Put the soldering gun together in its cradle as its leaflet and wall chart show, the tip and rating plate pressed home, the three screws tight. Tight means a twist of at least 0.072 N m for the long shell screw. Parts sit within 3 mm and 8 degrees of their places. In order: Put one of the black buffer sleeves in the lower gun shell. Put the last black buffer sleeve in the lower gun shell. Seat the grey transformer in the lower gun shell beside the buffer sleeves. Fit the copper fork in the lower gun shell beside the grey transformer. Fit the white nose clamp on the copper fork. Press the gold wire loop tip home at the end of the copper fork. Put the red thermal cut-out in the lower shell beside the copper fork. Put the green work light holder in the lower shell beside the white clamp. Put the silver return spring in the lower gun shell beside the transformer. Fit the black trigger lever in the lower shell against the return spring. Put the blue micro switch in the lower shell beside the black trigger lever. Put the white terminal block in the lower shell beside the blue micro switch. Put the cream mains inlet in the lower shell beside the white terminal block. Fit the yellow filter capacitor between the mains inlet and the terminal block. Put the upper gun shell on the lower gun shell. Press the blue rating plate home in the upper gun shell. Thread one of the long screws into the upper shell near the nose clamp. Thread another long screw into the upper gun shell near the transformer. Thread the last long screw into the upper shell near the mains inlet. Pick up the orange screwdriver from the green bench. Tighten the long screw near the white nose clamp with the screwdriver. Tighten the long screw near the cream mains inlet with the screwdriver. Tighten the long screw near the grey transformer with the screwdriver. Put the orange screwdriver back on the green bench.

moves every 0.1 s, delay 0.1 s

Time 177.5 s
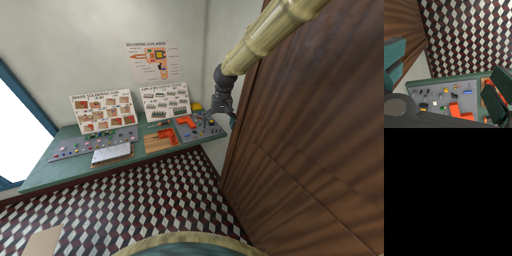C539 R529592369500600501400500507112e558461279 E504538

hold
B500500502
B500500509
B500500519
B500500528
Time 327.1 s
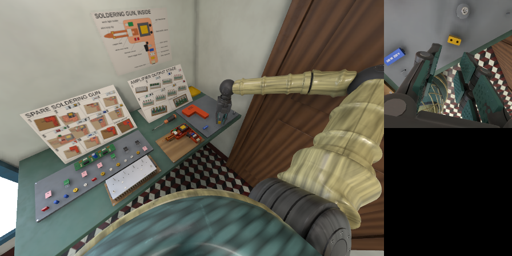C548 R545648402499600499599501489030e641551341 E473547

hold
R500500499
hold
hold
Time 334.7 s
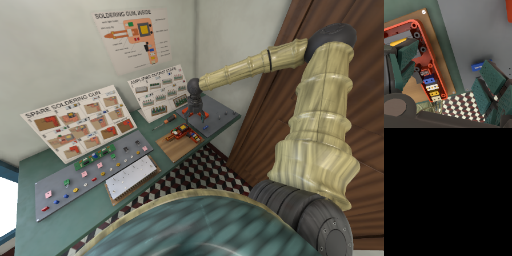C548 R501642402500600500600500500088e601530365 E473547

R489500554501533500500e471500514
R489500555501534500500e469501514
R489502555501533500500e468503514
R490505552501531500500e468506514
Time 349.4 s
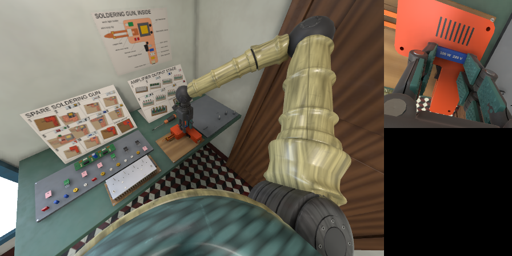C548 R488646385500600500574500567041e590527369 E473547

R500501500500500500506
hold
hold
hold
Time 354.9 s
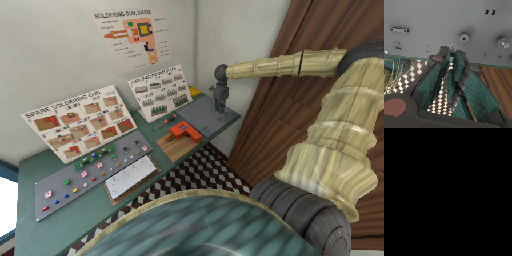C548 R538632410508599489583500555008e625535351 E473547

R451500470500483500500e470484516
R451500469500484500500e469485516
R450500469499484501500
R450500470499483501500
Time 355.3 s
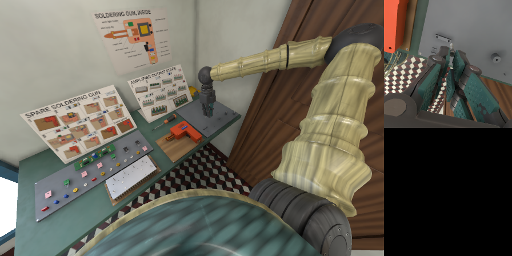C548 R517631397512599491567499574008e610527358 E473547

R449500470500483501500e460485516
R450501470500483501500e458488516
R450502470499483501500e456491516
R451503471499484501500e454493515
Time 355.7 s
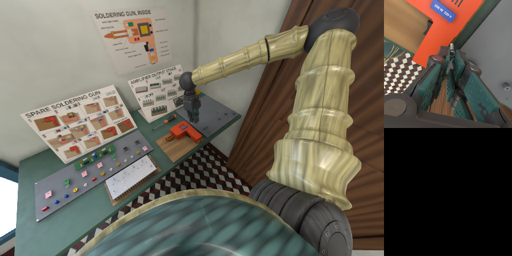C548 R495631384513599494545499589008e590521365 E473547

R458508476500486501500e458496513
R468513481500489501500e465501512
R482516489e479505509
R494515497e491506505
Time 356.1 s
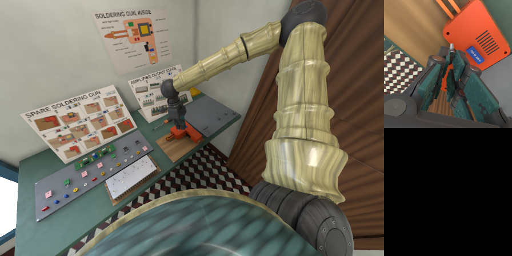C548 R479635374514599497527499596008e575520370 E473547

R500509500e498506503
hold
R499500500
hold
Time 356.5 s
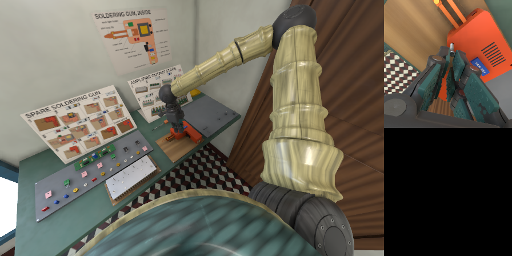C548 R479639374514599496528500596008e575522371 E473547

hold
hold
hold
R501500500500499501500
R502501500500499502500
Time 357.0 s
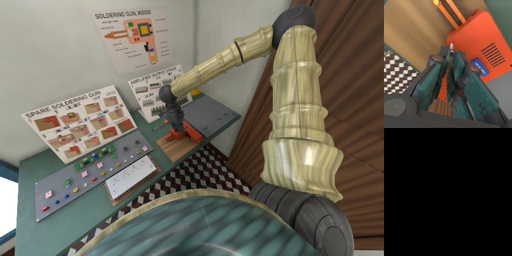C548 R479639374513599496527500596008e575522371 E473547

R502503500
R501504500
R500503500
hold
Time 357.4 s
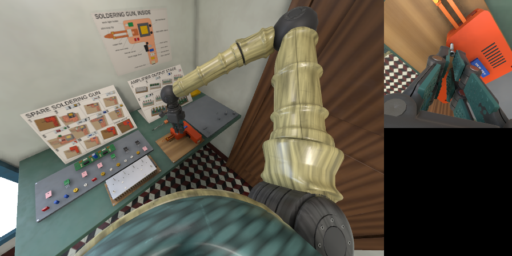C548 R479640374512599496527500596008e576523371 E473547

R500500499
hold
hold
R499507500
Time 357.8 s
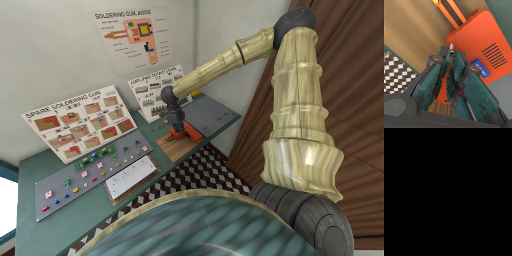C548 R479640374512599496527500596008e576523371 E473547

R500513500
R500514500
R500511500
R500506499
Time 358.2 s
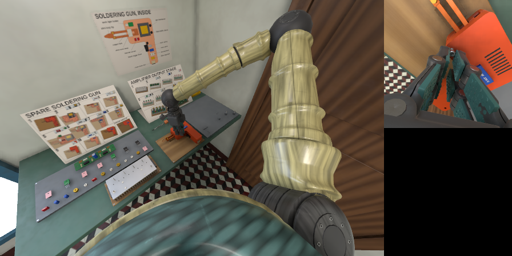C548 R479646374512599496527500596008e574525372 E473547

hold
hold
hold
R499499498500514499500e497500500
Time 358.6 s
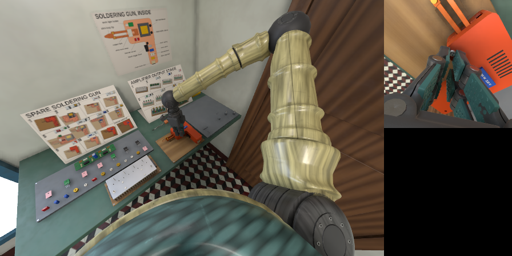C548 R479646373512599496527500596008e574525373 E473547

R497499495500530498500
R496500494500543498500e496496499
R495500494500551499500e500495498
R494500495500554500500e501493497
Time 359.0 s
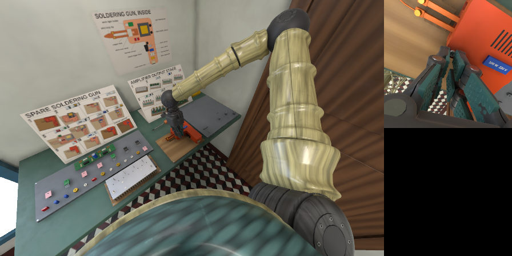C548 R478646371510599489577500564008e572523372 E473547

R493500496500555500500e501489495
R493500498500554500500e499488494
R493500499500553500500e497486493
R493500500501552499500e494482493
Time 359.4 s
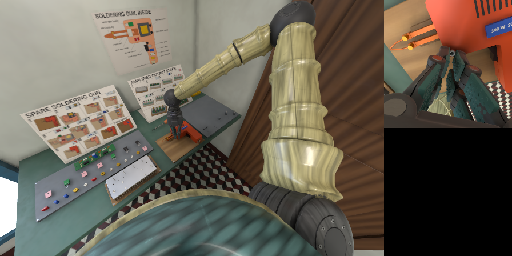C548 R474646370498599485599500487008e572518370 E473547

R494500502501552499500
R495500503500552500500
R496500504500551500500
R497500504500550499500e473469485
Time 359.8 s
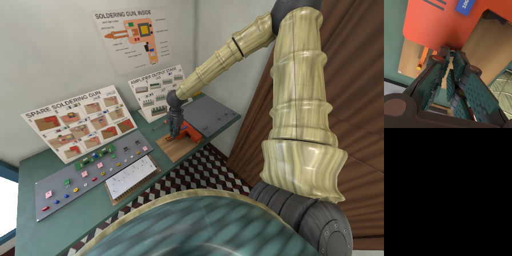C548 R471646372488599491561501421008e566508365 E473547

R498500505500550498500e465466482
R500500505500551498500
R501501505500552499500
R503501505500553499500
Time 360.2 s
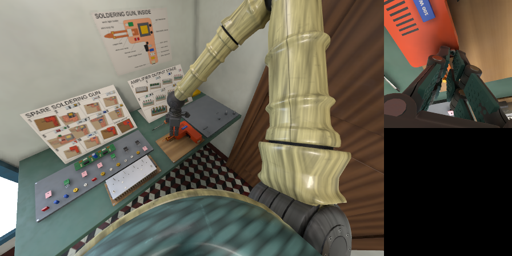C548 R470646375485599502489500401008e548492356 E473547

R505501505499554498500
R506501504499555498500
R507501502500555498500
R508501501500555498500
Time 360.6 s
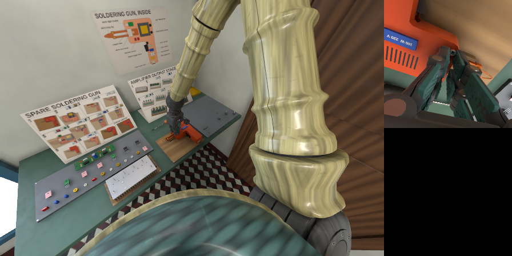C548 R472646378491599511419499441008e519480340 E473547

R509501500500555499500e447494471
R509501498500555499500e454498475
R509501497500555499500
R508501496500555499500
